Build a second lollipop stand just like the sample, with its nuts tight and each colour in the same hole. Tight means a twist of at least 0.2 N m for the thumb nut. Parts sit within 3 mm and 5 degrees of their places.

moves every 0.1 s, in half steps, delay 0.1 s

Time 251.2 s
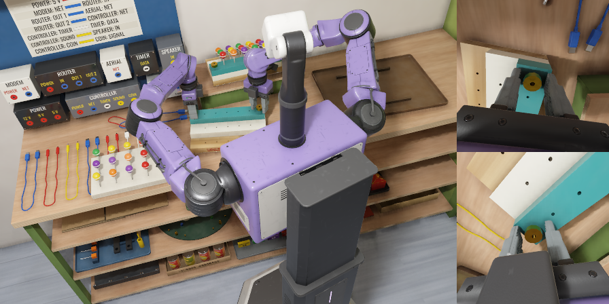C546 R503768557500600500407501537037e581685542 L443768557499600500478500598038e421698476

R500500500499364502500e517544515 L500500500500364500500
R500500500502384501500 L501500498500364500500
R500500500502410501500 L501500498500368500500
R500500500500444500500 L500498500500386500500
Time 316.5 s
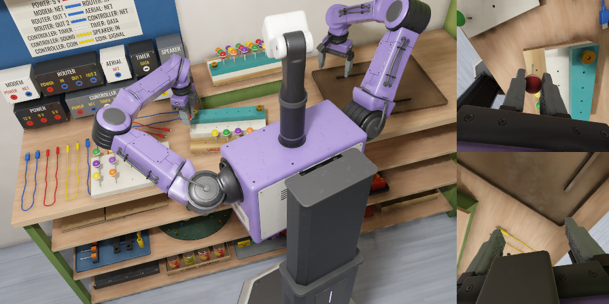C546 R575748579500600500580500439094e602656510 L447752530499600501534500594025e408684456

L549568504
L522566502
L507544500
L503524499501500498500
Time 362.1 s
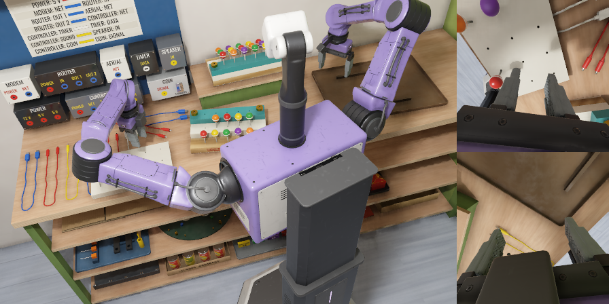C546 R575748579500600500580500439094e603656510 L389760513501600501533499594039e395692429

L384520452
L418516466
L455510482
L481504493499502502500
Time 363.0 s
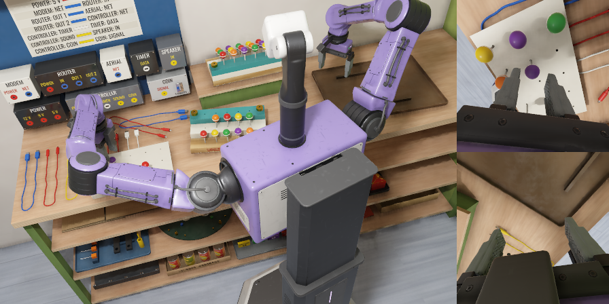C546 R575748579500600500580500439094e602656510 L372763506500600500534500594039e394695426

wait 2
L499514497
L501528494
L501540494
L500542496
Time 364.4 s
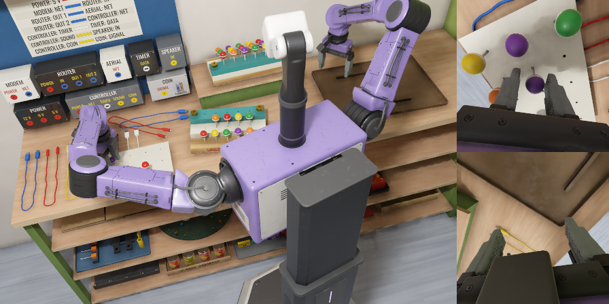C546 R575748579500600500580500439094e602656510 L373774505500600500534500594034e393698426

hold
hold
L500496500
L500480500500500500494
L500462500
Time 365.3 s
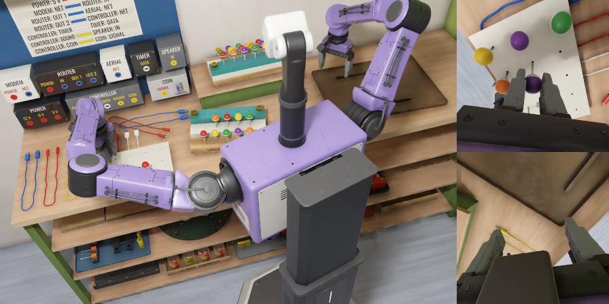C546 R575748579500600500580500439094e602656510 L373764505500600501534500594025e394695425

hold
hold
hold
L505470503
L516440508
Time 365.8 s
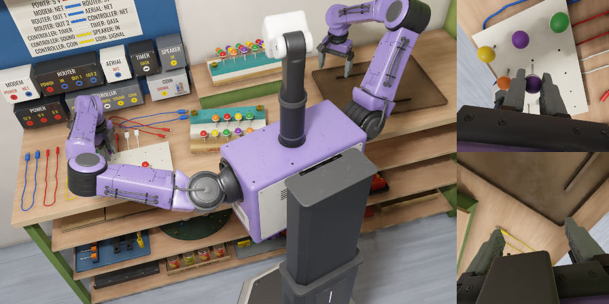C546 R575748579500600500580500439094e602656510 L373763505500600500534500594025e394694425

L551424527
L590426544
L623446559498500499500
L641462568499500497500
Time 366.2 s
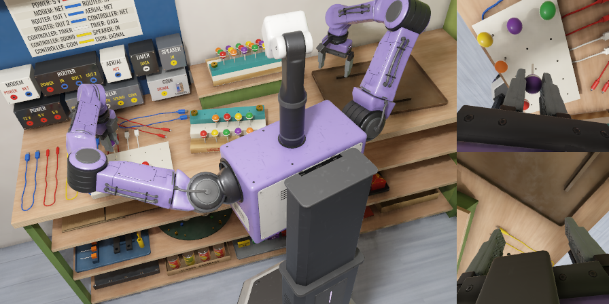C546 R575748579500600500580500439094e602656510 L382752510500600501534500594025e396689428

L650478573499500494500
L653484573
L654486571
L654486571500500496500
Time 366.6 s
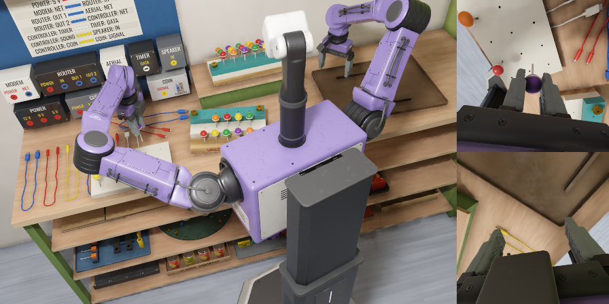C546 R575748579500600500580500439094e602656510 L406748522501600499534500594025e400684440

L655484572
L655484572500498496500
L655488572
L649498571500500496500
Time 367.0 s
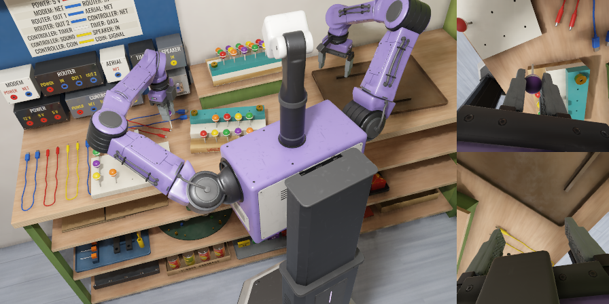C546 R575748579500600500580500439094e602656510 L435745535503600499534500594025e409682455

L626526559
L595556544502500497500
L557572526
L527572514
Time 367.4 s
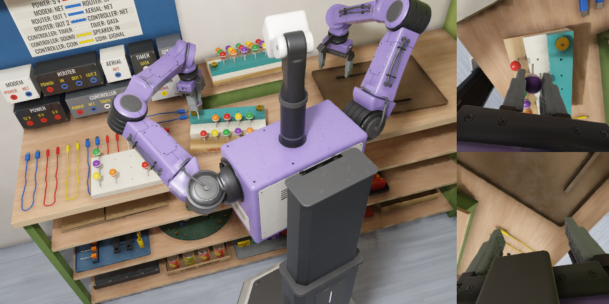C546 R575749579500600500580500439094e602656510 L453752543504600499534500594025e417685467

L509550505
L502526501501500498500
L500508500
hold
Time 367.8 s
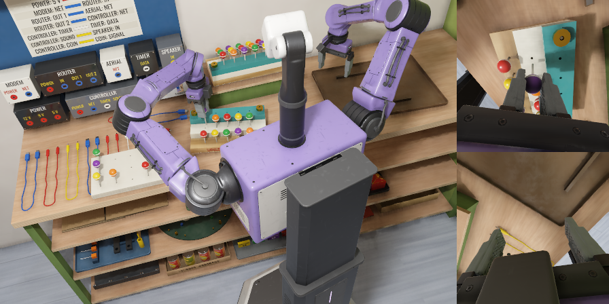C546 R575748579500600500580500439094e602656510 L454758544505600500534499594025e417688468

hold
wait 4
L498502499
L494504499
L489506498
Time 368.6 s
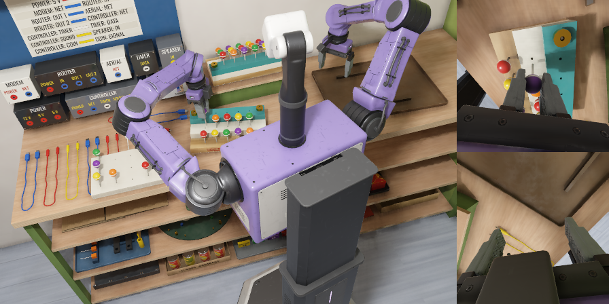C546 R575748579500600500580500439094e602656510 L454758544505600500534499594025e416688468

L488506500
L493510500
L497512501
L500514500
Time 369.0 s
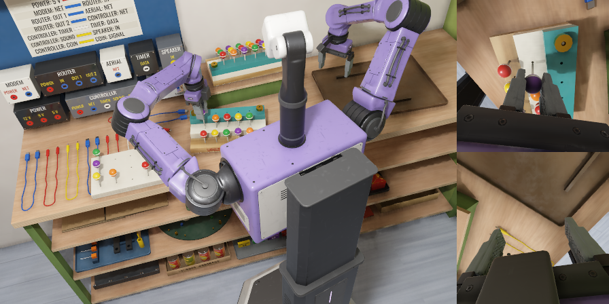C546 R575748579500600500580500439094e602656510 L452760544505600499534499594025e416689468

L500514500
L501514498501500503500
L501514498
L503514499501500506500
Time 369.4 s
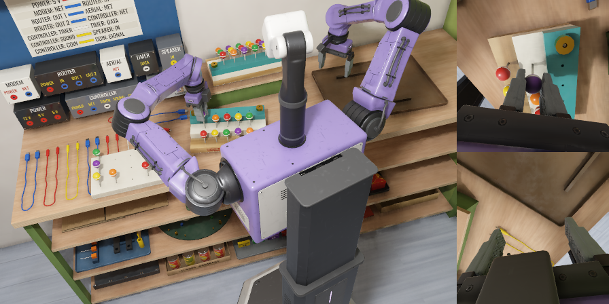C546 R575748579500600500580500439094e602656510 L452762544504600500534499594025e416690469

L503514499501500506500
L503514499501500506500
L503514499
L501514498
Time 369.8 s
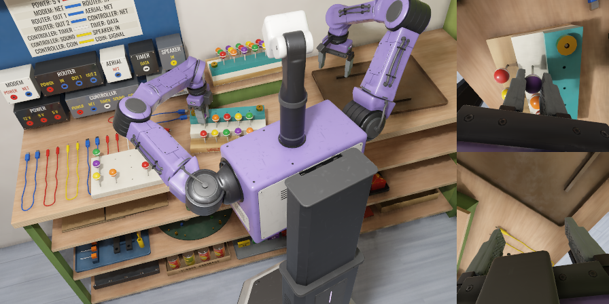C546 R575748579500600500580500439094e602656510 L453764544501600500534499594025e416690469

L500514500
L500514500
L500510500
L500506500
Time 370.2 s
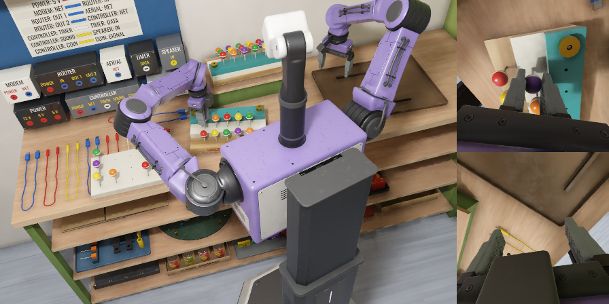C546 R575748579500600500580500439094e602656510 L453767544501600500534499594025e416691470

hold
hold
L500500500500500500514
hold
hold
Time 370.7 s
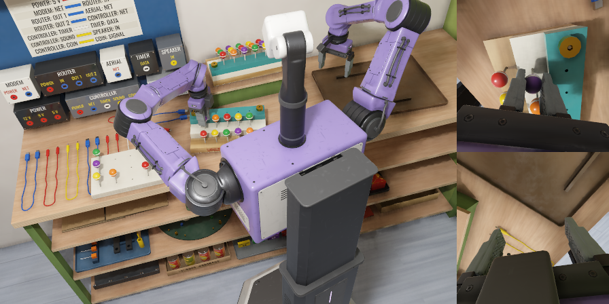C546 R575748579500600500580500439094e602656510 L453767544501600500534499594037e416691470

hold
L498492499
L499468497
L492446490
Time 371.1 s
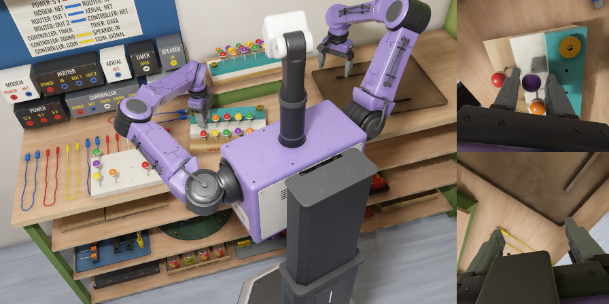C546 R575749579500600500580500439094e602656510 L453766544501600500534499594039e416691469

L471440471
L444452447
L414476422499500502500
L394494405
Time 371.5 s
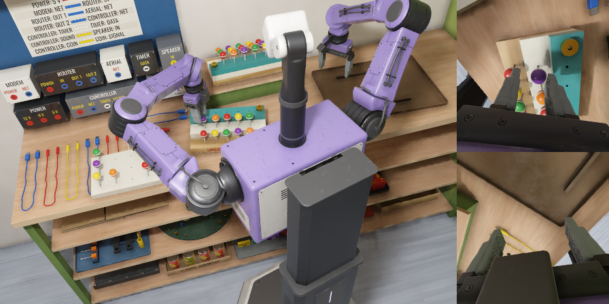C546 R575749579500600500580500439094e603656510 L445757537501600501534499594039e410686461

L386506392
L383510388
L384514387
L383516388
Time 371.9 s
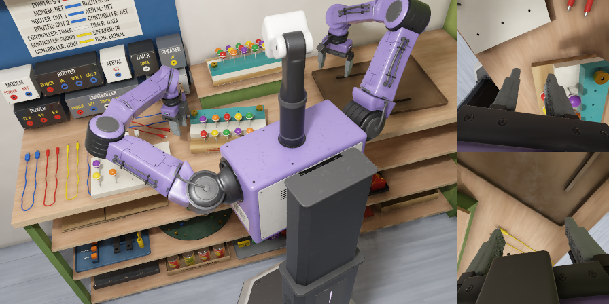C546 R575748579500600500580500439094e603656510 L426758519500600501534499594039e399687440

L385520389
L390524397
L410524414
L436520437
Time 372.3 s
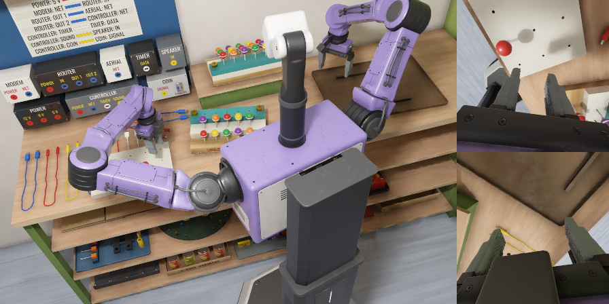C546 R575748579500600500580500439094e603656510 L410761504501600501534499594039e394693419

L465514462498500503500
hold
hold
hold
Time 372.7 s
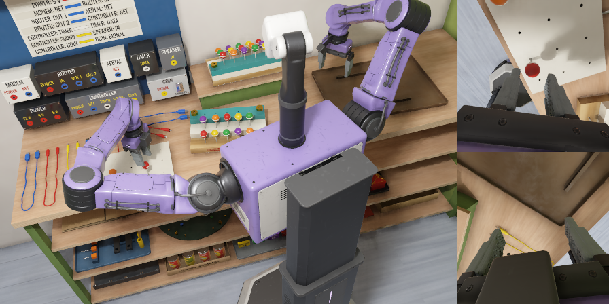C546 R575748579500600500580500439094e603656510 L404763497500600501534499594039e394695414

L498500499
hold
hold
hold
L498514499
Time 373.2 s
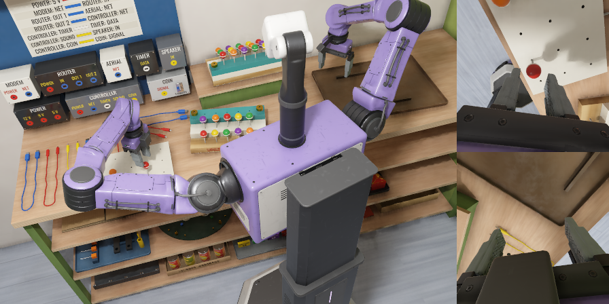C546 R575748579500600500580500439094e602656510 L403763497499600500534500594039e394695415

L497528498
L495538497
L497540498
L498538499
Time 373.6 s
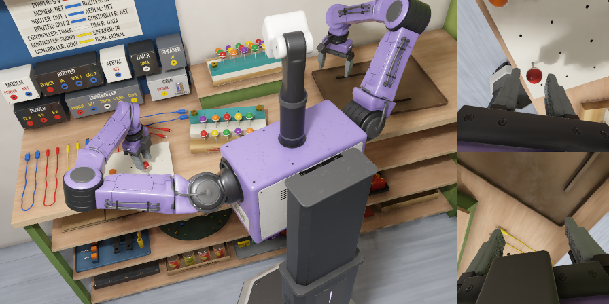C546 R575748579500600500580500439094e602656510 L403769497499600500534500594039e393697415

L501534498
L501524498
hold
L500504500
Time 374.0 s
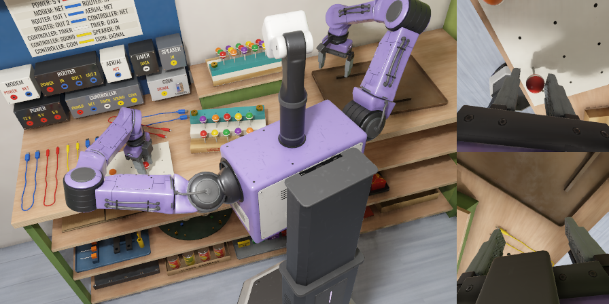C546 R575748579500600500580500439094e602656510 L403773497499600500534500594039e393698416

hold
L500498500500500500482
hold
L500500500
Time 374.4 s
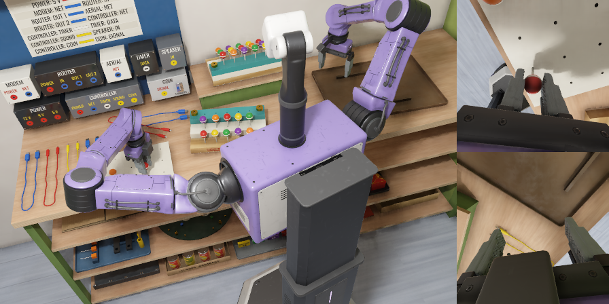C546 R575748579500600500580500439094e602656510 L403773497499600500534500594025e393698416

hold
L500498500
L500480500500500500494
L500462500
L500446500
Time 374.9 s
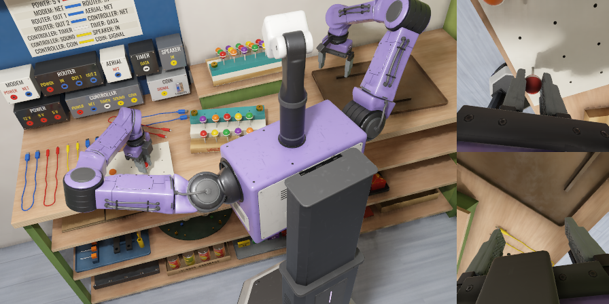C546 R575748579500600500580500439094e602656510 L403771497499600500534500594024e393697415

L500444500
L500458500
hold
hold
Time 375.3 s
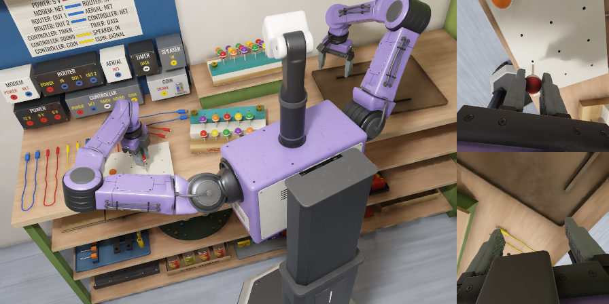C546 R575748579500600500580500439094e602656510 L403763497499600500534500594024e394695414

hold
hold
L505470503
L515440509
L547424531
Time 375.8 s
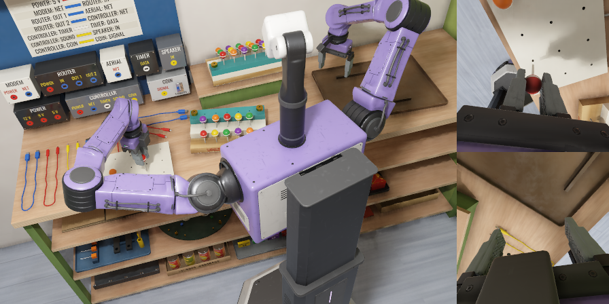C546 R575748579500600500580500439094e602656510 L403761497499600500534500594024e394694414

L582430553
L615450573
L632468583
L640480589
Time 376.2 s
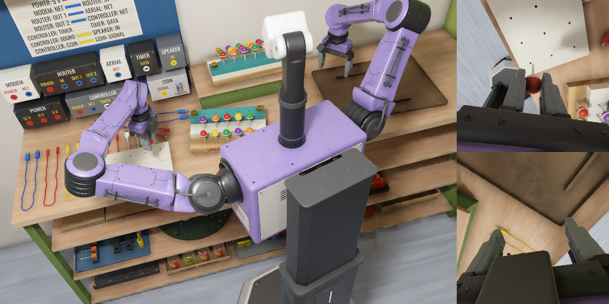C546 R575748579500600500580500439094e602656510 L416750506498600500534501594024e397685427

L641484591499500497500
L643486592
L644488594
L644488594
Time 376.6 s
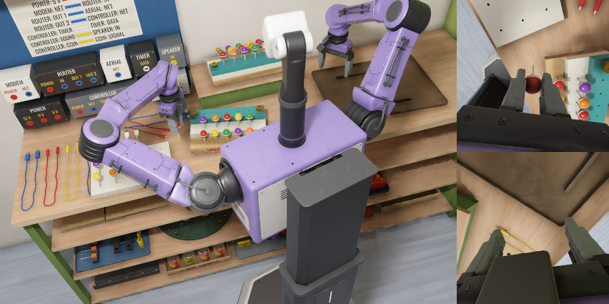C546 R575748579500600500580500439094e602656510 L442747523499600499534502594024e406680448

L644488594
L645486592
L645486592
L645488592
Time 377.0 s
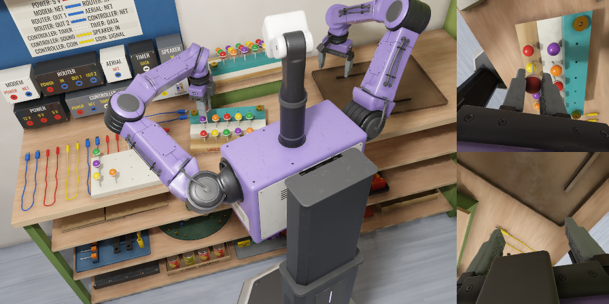C546 R575748579500600500580500439094e602656510 L463745536499600498534502594024e422679468

L644490591
L637500587
L624514576
L589536554
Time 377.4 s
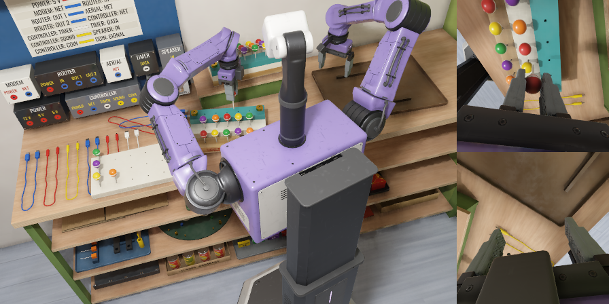C546 R575749579500600500580500439094e602656510 L486744551499600498534502594024e444683482

L549552530
L518544513
hold
L499510502500500500500
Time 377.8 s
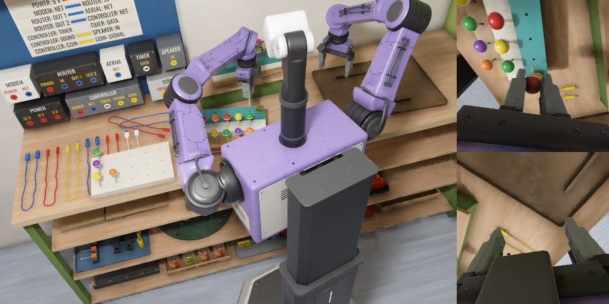C546 R575749579500600500580500439094e602656510 L495750556500600499534501594024e450688486

hold
hold
hold
hold
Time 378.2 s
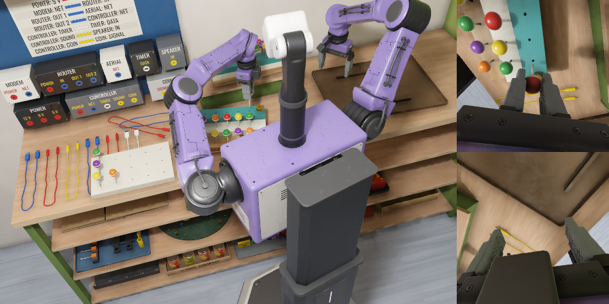C546 R575749579500600500580500439094e602656510 L495751557499600499534501594024e450688486

hold
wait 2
L500502500
L496506500
L493510500
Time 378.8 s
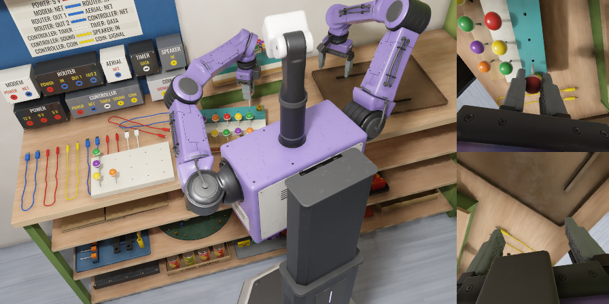C546 R575749579500600500580500439094e602656510 L495751557499600499534501594024e450688486

L493512500
L497514501
L500514500
L500514500
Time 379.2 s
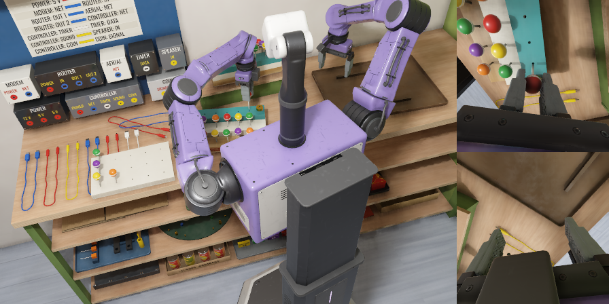C546 R575748579500600500580500439094e602656510 L494753557499600499534501594024e449689486

L500514500
L500516500
L500516500
L500514500
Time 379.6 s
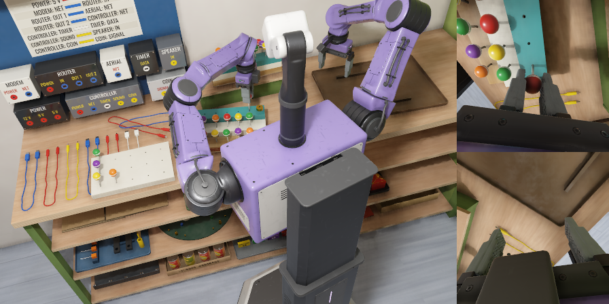C546 R575748579500600500580500439094e602656510 L494756557499600499534501594024e449690487

L500514500
L498514499
L498516499
L498516499
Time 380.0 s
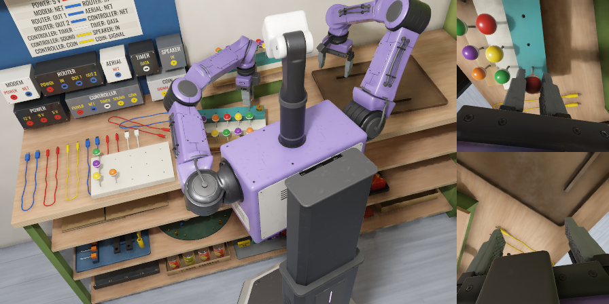C546 R575748579500600500580500439094e602656510 L494758557499600499534501594024e449692487

L500514500
L500512500
hold
hold
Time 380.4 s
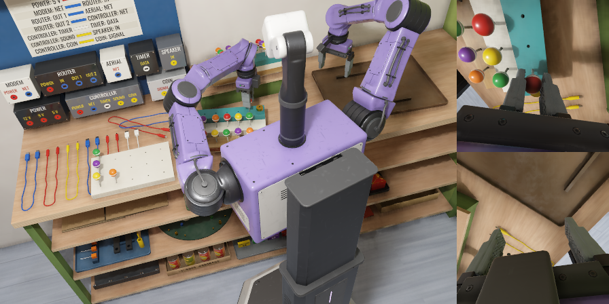C546 R575748579500600500580500439094e602656510 L494761557499600499534501594024e449693487

hold
hold
L500502500500500500514
hold
hold
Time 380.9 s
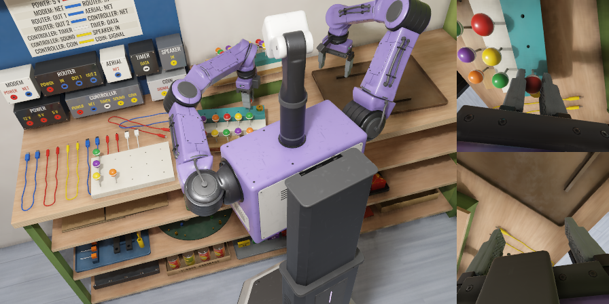C546 R575748579500600500580500439094e602656510 L494761557499600499534501594037e449693487

hold
L498494499
L498468499
L490442494
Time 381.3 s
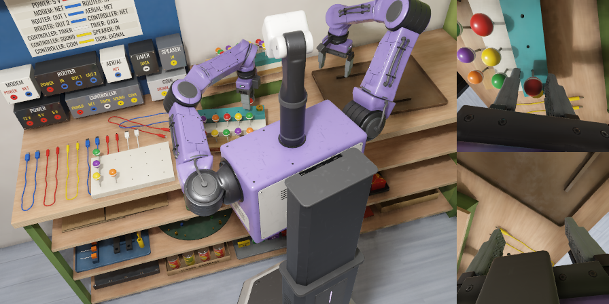C546 R575749579500600500580500439094e602656510 L494760557499600499534501594038e449692487

L460438478
L423452457
L384476436
L360494423
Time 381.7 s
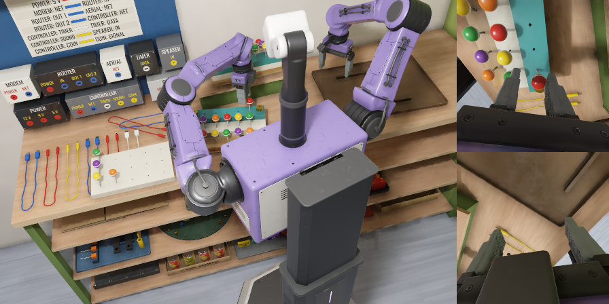C546 R575749579500600500580500439094e603656510 L487752553499600499534501594038e438685481

L348508416
L347510413498500499500
L347512413
L348510411
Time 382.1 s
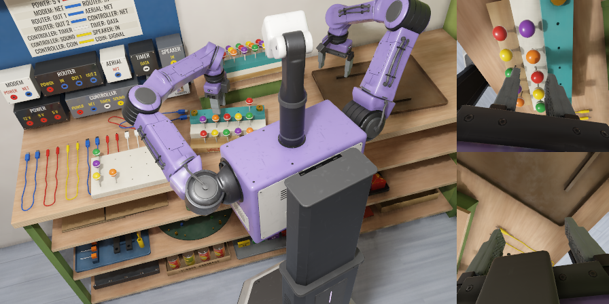C546 R575748579500600500580500439094e603656510 L462752540500600500534500594038e417683466

L345512412e414498384
L344512414
L342512413
L342512413
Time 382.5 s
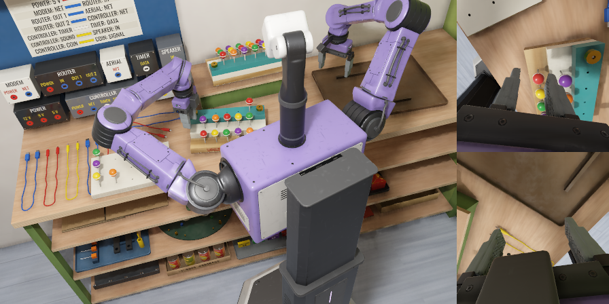C546 R575748579500600500580500439094e603656510 L436754525500600500534500594038e403684446

L342512413499500502500
L345512412
L345514412
L345516412
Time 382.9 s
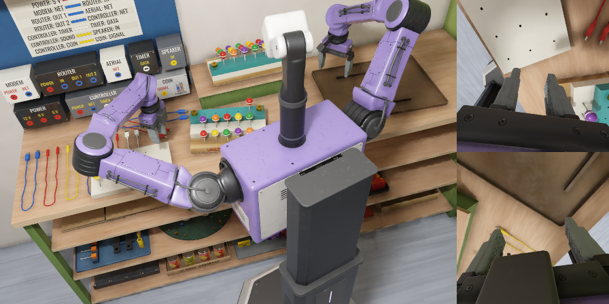C546 R575748579500600500580500439094e603656510 L410756511500600500534500594038e396688427

L347526413
L354536417500500500500
L375540428
L403536445
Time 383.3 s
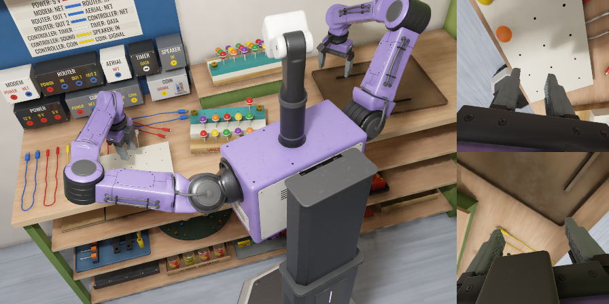C546 R575748579500600500580500439094e603656510 L386760498501600501534499594038e394695413

L439524465
hold
L490504494
hold
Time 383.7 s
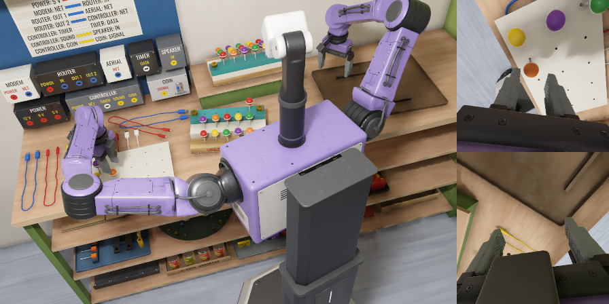C546 R575748579500600500580500439094e603656510 L376764492501600500534499594038e393697410

L498502499499500502500
hold
hold
hold
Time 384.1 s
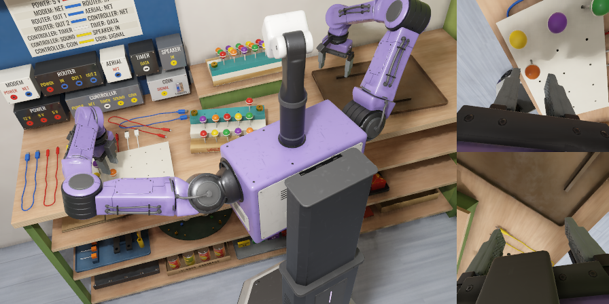C546 R575748579500600500580500439094e602656510 L376764492500600500534500594038e393697410

L499512497
L497526493
L497536493
L499540494
L501538498
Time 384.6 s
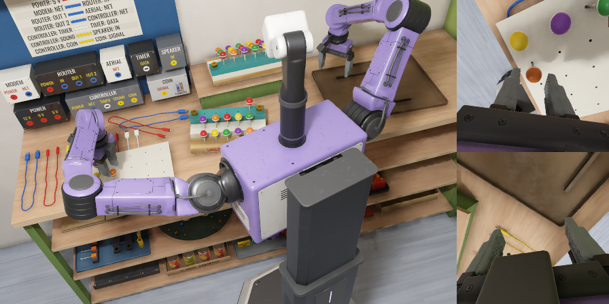C546 R575748579500600500580500439094e602656510 L375769491500600500534500594038e393699410

L501534498
L501524498
L500512500
hold
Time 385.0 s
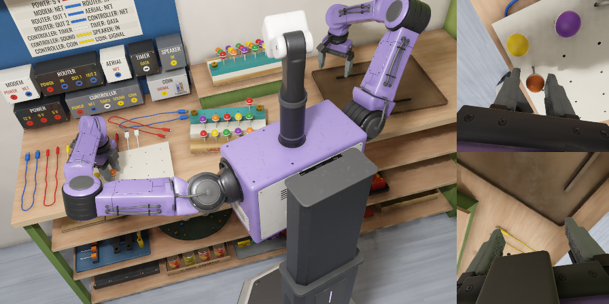C546 R575748579500600500580500439094e602656510 L375773491500600500534500594038e393700411

hold
hold
L500500500500500500482
hold
hold
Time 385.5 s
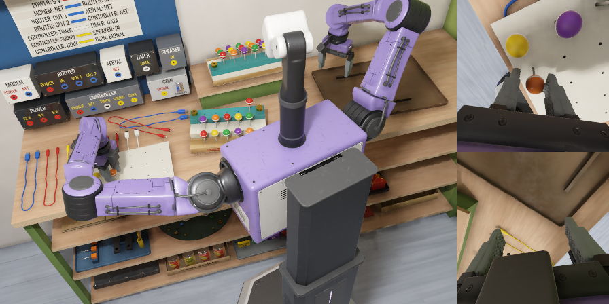C546 R575748579500600500580500439094e602656510 L375773491500600500534500594026e393700411

hold
L500488500
L500470500500500500494
L500452500
